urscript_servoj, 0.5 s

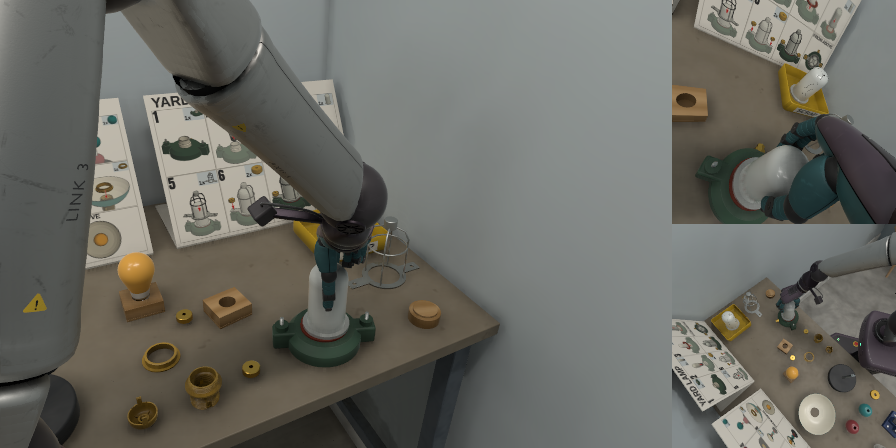R joints 7 24 -4 111 61 29 -92, 533 -3 106, 0 0 -100, 87 50 0, 51, tips 15 9 125, 24 76 126, 6 75 125, -10 43 56, -22 42 51. Torso joints 586. Camera 6 -278 558, 77 39 -50, 48 -87 6
servoj([0.1305, 0.4155, -0.0712, 1.9443, 1.0678, 0.4990, -1.6044])
rq_move(119)
set_thumb([0.015, 0.009, 0.125])
set_index([0.024, 0.076, 0.126])
set_middle([0.006, 0.075, 0.125])
set_ring([-0.010, 0.043, 0.056])
set_little([-0.022, 0.042, 0.051])
set_torso([0.586])

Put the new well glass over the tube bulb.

rq_move(19)
set_thumb([0.015, -0.005, 0.124])
set_index([0.024, 0.098, 0.125])
set_middle([0.006, 0.098, 0.125])
set_ring([-0.010, 0.041, 0.061])
set_little([-0.021, 0.040, 0.056])
